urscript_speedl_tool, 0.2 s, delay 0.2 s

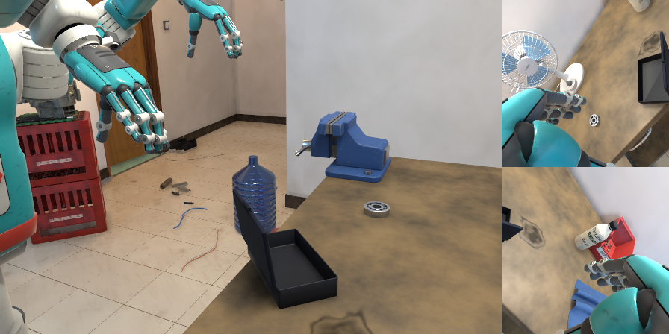R -123 103 393, 0 100 0, 89 0 -45, 63, tips 10 -8 81, 14 69 82, 3 70 83, -8 70 80, -19 69 68. L -64 41 667, 0 100 0, -89 0 45, 63, tips 10 8 81, 14 -69 82, 3 -70 83, -8 -70 80, -19 -69 68. Camera 347, -1 33 94, 100 4 0

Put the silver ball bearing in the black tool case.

speedl(in_tool([0.000, 0.001, 0.029, 0.00, 0.00, 0.00]), a=5) # right
rq_move(0) # right
set_thumb([0.000, 0.000, 0.000]) # right
set_index([0.000, 0.000, 0.000]) # right
set_middle([0.000, 0.000, 0.000]) # right
set_ring([0.000, 0.000, 0.000]) # right
set_little([0.000, 0.000, 0.000]) # right
speedl(in_tool([0.004, -0.001, 0.029, 0.00, 0.00, 0.00]), a=5) # left
rq_move(0) # left
set_thumb([0.000, 0.000, 0.000]) # left
set_index([0.000, 0.000, 0.000]) # left
set_middle([0.000, 0.000, 0.000]) # left
set_ring([0.000, 0.000, 0.000]) # left
set_little([0.000, 0.000, 0.000]) # left
